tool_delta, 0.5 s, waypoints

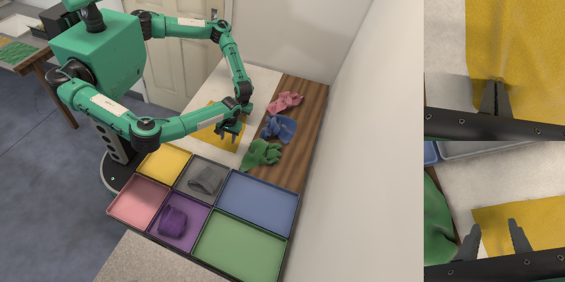R 77 934 741, 0 100 0, -91 0 42, 44. L 151 1000 931, -1 100 0, -91 -1 42, 2. Base. Camera 1013, 0 79 61, 100 0 0

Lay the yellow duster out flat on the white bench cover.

R500500500500500500500 L500496502500500501516 B500500500
